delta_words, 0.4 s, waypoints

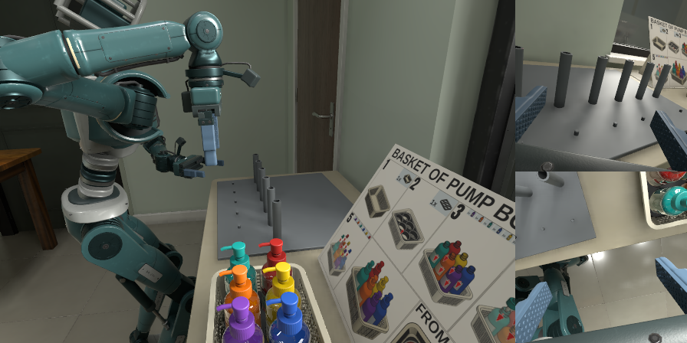R -95 151 554, 0 100 -1, 9 -1 -100, 110. L -172 323 949, 91 0 -42, -42 0 -91, 110. Base. Camera 1241, -1 34 94, 100 4 0

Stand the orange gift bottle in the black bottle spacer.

R left 4 up 2 away 12 tipaway 0 L left 6 away 4 tipaway 0
